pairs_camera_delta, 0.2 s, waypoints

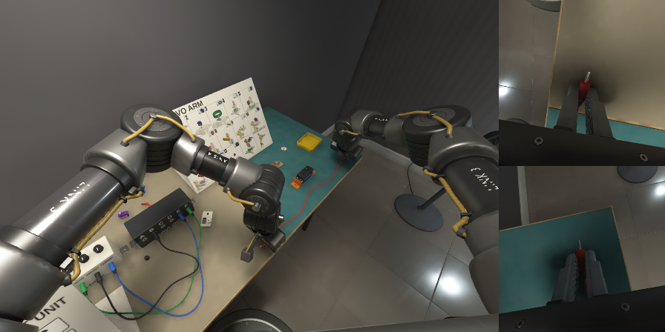R 418 -46 872, 40 25 88, 71 52 -47, 11. L 51 231 622, 10 59 80, -71 -52 48, 11. Base. Camera 629, 0 -67 -74

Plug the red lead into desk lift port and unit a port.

R: position x=+1 y=+0 z=-1 rotation rx=-0.1 ry=+0.1 rz=+0.1 grip=-10 | L: position x=+1 y=+0 z=+0 grip=-10 | base forward=+0 left=+0 turn_left=-0.1
